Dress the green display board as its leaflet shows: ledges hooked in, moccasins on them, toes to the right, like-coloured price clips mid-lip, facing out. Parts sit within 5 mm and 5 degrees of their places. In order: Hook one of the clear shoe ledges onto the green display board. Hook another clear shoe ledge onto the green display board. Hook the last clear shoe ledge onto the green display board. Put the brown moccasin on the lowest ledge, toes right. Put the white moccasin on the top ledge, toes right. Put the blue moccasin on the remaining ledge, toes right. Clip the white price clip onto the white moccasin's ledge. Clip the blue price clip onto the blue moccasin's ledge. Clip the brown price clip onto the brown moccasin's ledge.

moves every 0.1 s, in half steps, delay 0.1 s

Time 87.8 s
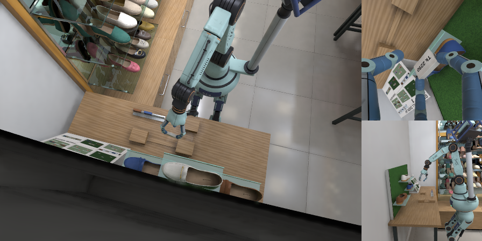C570 R489752324480591464480460411057t500459647i529519647m469514647e541656414

R563442429489496488500
R561444428489496490500
R561446428490496492500
R558452431492498494500
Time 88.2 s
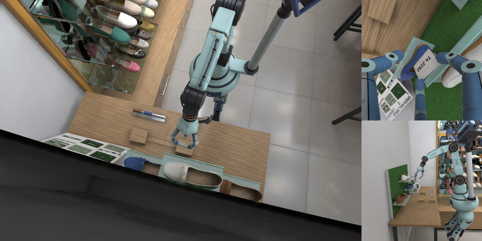C570 R502739308486589457479455413057t500459647i529519647m469514647e542656412

R548462435
R532484445
R517502459
R507506478
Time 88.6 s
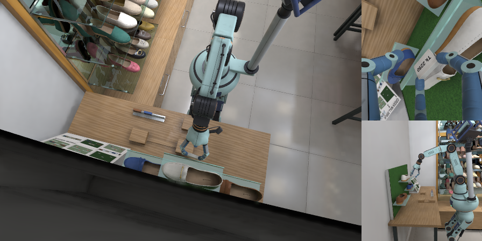C570 R511733295488589456478454414057t500459647i529519647m469514647e541658406

R503502493
hold
hold
R498502500498498499500
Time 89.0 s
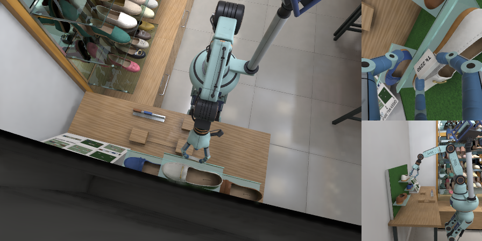C570 R512733294488589455478454414057t500459647i529519647m469514647e541658403

R498504500500494500500
R497508503501488504500
R497510505501486506500
R499510504501486504500
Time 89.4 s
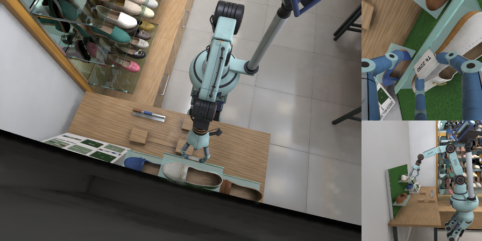C570 R511735294490589455484454413057t500459647i529519647m469514647e540658404

R500508500500490502500
R499506494
R499506494
R500506498
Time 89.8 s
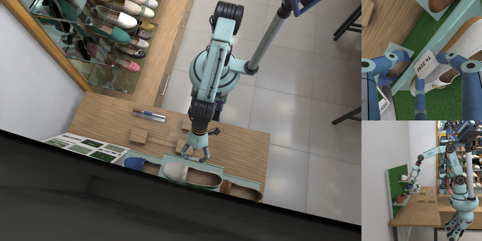C570 R511736294491589454490454412057t500459647i529519647m469513647e540659403

R500508500
R500510500
R500512500
R500512500
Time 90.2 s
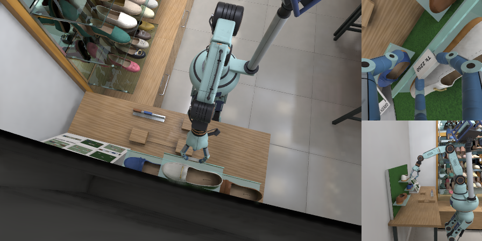C570 R511738294491589454490454412057t500459647i529519647m469513647e540659402

R500510500
R500510500
R500508500
hold
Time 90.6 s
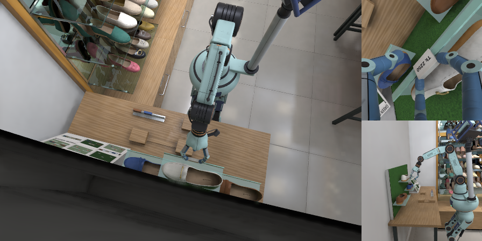C570 R511740294491589454490454412057t500459647i529519647m469513647e540659402

hold
Ri506503500m493504500
Ri510506500m487507500
Ri513508499m487508499
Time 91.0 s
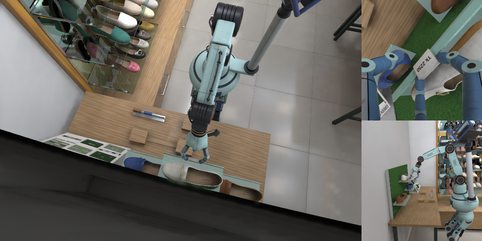C570 R511740294491589454490454412060t500459647i531520647m467514647e540659402

Ri509505499m490507499
Ri501499500m501502500
Ri496496500m506500501
Rm507499501
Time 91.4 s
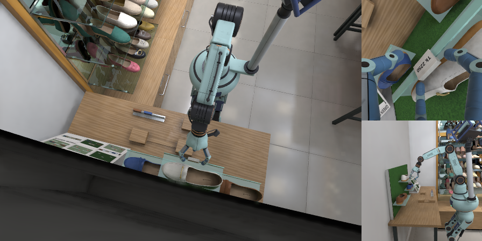C570 R511741294491589454490454412074t500459647i540525647m458521646e540659402

Ri497497500
hold
Rm501500500
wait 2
R499480506
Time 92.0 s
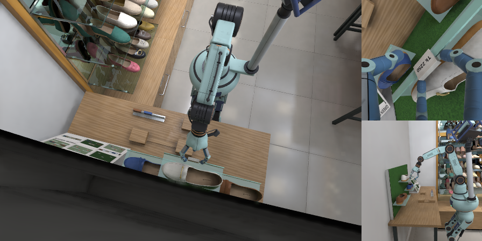C570 R511741294491589454490454412067t500459647i536521647m464521647e540659402

R496464517
R477474540500502500500
R455498562500504502500
R438524576503504503500
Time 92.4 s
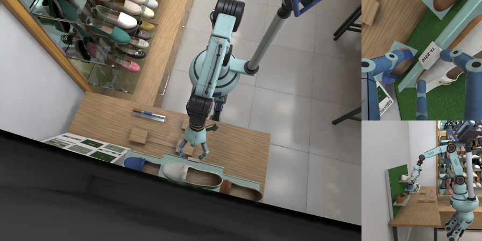C570 R508736300491588454489454412067t500459647i536521647m464521647e541657406

R430540585506506507500
R426550585511508510500
R427554583513508513500
R427556583511508512500
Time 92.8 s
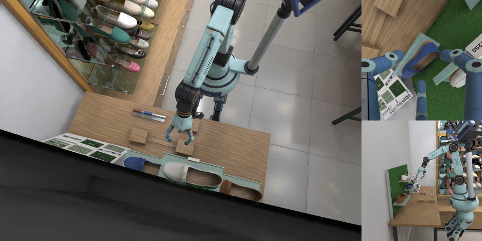C570 R493745318484590459488457411067t500459647i536521647m464521647e541656414

R427558583509508510500
R428560585505508505500
R431562582502506500500
R436558577497502495500
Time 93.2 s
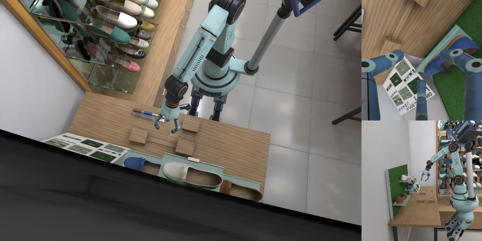C570 R477757336478591464485460409067t500459647i536521647m464521647e540655415

R441556572494502493500
R444556569492500494500
R447562570492500492500
R446570576492500492500
